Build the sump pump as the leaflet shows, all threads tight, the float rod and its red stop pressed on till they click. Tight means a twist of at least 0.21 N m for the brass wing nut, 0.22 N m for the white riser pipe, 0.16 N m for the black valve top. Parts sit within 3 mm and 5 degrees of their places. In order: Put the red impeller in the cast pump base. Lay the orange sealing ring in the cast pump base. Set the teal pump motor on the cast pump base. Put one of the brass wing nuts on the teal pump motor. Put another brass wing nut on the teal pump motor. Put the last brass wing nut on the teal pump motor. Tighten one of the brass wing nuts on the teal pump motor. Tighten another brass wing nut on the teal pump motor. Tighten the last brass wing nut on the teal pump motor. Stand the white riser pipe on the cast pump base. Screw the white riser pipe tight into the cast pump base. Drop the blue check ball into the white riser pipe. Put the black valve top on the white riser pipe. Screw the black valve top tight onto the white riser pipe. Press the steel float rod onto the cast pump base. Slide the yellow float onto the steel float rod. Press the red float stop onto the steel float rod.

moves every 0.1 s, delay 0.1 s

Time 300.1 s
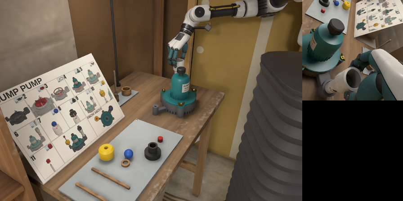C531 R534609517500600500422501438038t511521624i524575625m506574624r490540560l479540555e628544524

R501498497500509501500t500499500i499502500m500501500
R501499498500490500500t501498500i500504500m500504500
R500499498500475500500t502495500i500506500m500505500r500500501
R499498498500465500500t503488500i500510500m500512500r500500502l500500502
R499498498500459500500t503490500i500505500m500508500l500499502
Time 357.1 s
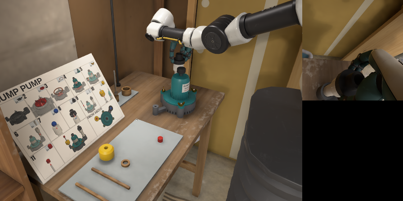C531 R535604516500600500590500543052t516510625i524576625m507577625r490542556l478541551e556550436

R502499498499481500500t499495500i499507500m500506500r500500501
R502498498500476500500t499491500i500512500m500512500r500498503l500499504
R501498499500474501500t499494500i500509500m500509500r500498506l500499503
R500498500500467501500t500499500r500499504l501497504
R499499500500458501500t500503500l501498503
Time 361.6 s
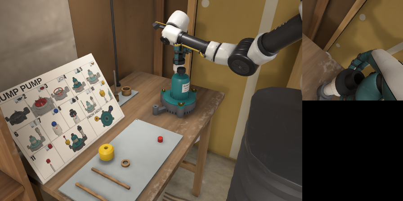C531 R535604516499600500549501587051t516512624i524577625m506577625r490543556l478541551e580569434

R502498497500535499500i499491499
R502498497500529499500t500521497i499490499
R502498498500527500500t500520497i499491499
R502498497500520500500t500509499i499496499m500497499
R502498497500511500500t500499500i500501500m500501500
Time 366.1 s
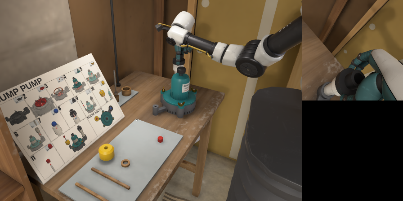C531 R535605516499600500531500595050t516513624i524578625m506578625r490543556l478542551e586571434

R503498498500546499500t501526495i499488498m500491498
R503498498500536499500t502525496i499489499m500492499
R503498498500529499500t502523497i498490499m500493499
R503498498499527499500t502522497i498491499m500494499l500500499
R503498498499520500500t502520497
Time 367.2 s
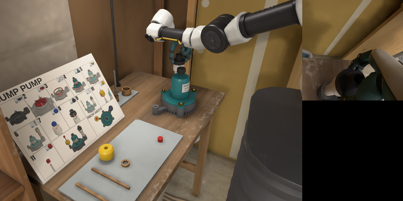C531 R535605516500600501590500543051t515512624i524578625m506578625r490543556l478542551e556551436

R502498498499501500500t500499500i500501500m500501500
R502498498500492500500t500497500i500504500m500504500
R502498498500483500500t500496500i500507500m500506500
R502499497500477500500t500492500i500510500m500510500r500500503l500499501
R501498498500476500500t500493500r500499504l501498505
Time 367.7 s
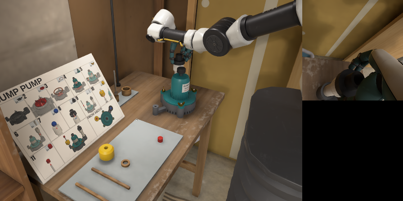C531 R536605516500600500586500551060t515507624i524582625m506582625r490543556l478542551e560555435

R500498499500470500500t500498500r500498507l500499504
R499498499500460500500t500502500l501499506
R500498499500452500500r499500503
R501498499500448500500r500500502l501499504
R500498499500447501500
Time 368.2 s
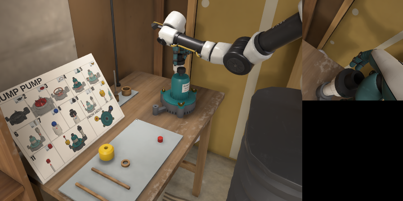C531 R535605516501600500542500591071t515504624i524589625m506589625r490541564l479539558e579569434

R499498499499446501500r500499501l500500501
R498498499499446501500r500499501
R498497499500447501500
R499498498500449501500
R500497498500453501500
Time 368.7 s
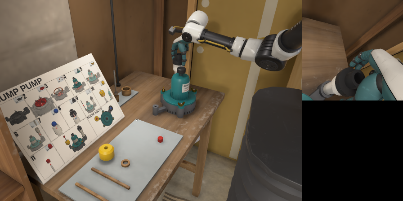C531 R535605516501600500454500589070t515504624i524589625m506589625r490540566l479539560e605567440

R500498499499457501500
R499498500499459501500
R499497500499460501500
R500497499499462501500
R500497498500464501500
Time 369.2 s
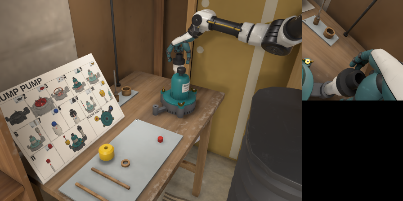C531 R535605516501600500406501533070t515504624i524589625m506589625r490540566l479539560e608556448

R499498497500467500500
R500498498500470500500t500504500i500495500m500495500
R499498497500478500500t500511500i500488500m500488500
R500497497500489500500t500511500m500489500
R502498497501505499500t500504500i499498500m500498500
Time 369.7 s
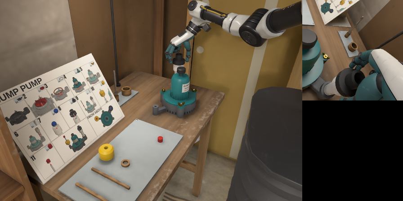C531 R534605516500600500402500481060t515509625i524583626m506584625r490540566l479539560e590549451

R502498498501519500500t501518498i499495499m500495498r500500498l500500498
R502498498500526500500t503536492i498486498m499487496r500500497
R501497498500529500500t505545486i498479496m499480494r500500497l501500497
R500497498500533500500t505540488i498480496r500500497
R499497498501537501500t504539488i498477495m500478494r500500497l501501498
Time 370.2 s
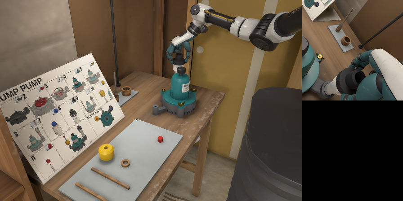C531 R535605516501600500400501509050t514515624i524580625m506580625r490540563l479539557e602554449

R500497499500539501500t503531492i499482497m500483496r500500497l501500498
R500497499500540500500t503525495i499486498m500486497r500500497l500500498
R500497499500541500500t502518497i498490499m500490498l500500498
R500498499501546500500t502511499i498494499m501494499r500501497l500500498
R501498499501550500500t501509499i499495499m501495499l500501498
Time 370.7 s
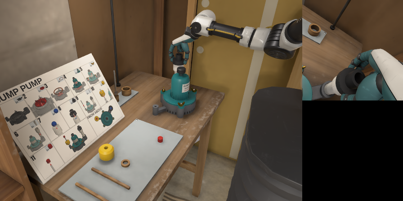C531 R535605516500600500426501568051t515514624i524579625m506579625r490540559l479540554e611561444

R501498499500553500500i499494499m500494499
R501498499500553500500t501515498i499491499m500491498r499502499l500501499
R502498499500554499500t502524496i499487498m500488497l500501500
R502498499500554499500t502528495i498486498m500486497l500501500
R502498498500554499500i498487498m499487497
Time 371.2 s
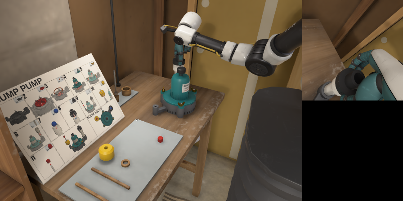C531 R535605516499600500505500600051t515512624i524578625m507578625r490542556l478541552e592571435

R502498498500553499500t502527495i498488498m499489497l500500499
R502497498500545499500t502526496i499489499
R502497498500535499500t502525496i499490499m500490498
R503497498500528499500t502524496
R502498498500526500500t502521497i499491499m500492498
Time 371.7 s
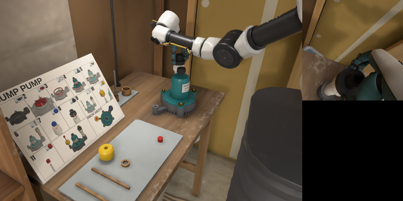C531 R535605516500600500576500565051t515512624i524577625m506578625r490542556l478541551e565561434

R502498498500520500500t501510499i499496499m500496499
R502497497500512500500t500499500i500501500m500501500
R502497498500499500500t500498500i500503500m500503500
R502498498500486500500t500496500i500505500m500505500
R502498498500478500500t501492500i500511500m500510500r500498502l501499502
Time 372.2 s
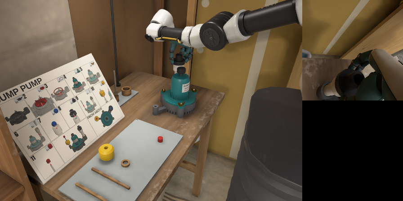C531 R535605516500600500590500543055t514509624i524579625m506579625r490542556l478541551e556550436

R501498497500476500500t500493500r500499504l501498505
R500497499500473500500t500497500l500499504
R500498499500464500500t500501500r500499506
R500499499500456500500t500502500l500500502
R500499499500451500500t500502500i499500500r500499505
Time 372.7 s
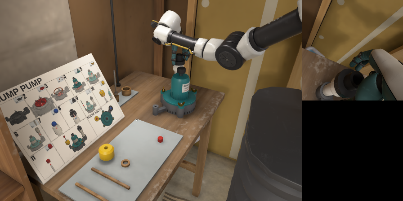C531 R536605516500600500562500578072t515502624i524590625m506589625r490541561l478540555e571565434

R499498499500449501500r500500502l501500502
R499497499500448501500r500500501
R499498499500448501500l500500502
R499498499499448501500
R499498498499449501500
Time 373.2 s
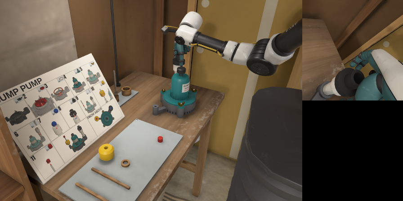C531 R535605516501600500480500598070t515504624i523590625m506589625r490540566l479540558e599570437

R499497498500453501500
R499497499500455501500
R499497499499458501500
R499497499499459501500
R499498499499465501500
